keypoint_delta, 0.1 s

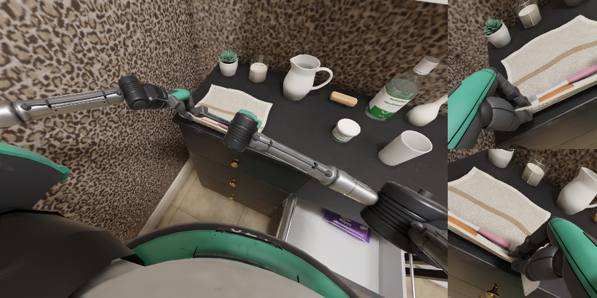R 35 456 342, -13 98 16, 43 -9 90, 0, tips 16 37 126, 23 51 126, 5 51 126, -12 47 122, -28 49 109. L -124 456 423, 21 98 1, -44 11 -89, 0, tips 15 -39 126, 21 -51 126, 5 -51 127, -13 -47 122, -27 -49 109. Base. Head 14 55. Camera 1351, -1 85 52, 100 1 0

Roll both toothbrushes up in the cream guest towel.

R512498518484497477484502477t503535483i496480491m500490495r500500500l500501500 L508498521489498468493503476t504464483i498519491m500512494r500500500l500500500 B500500500 E499499
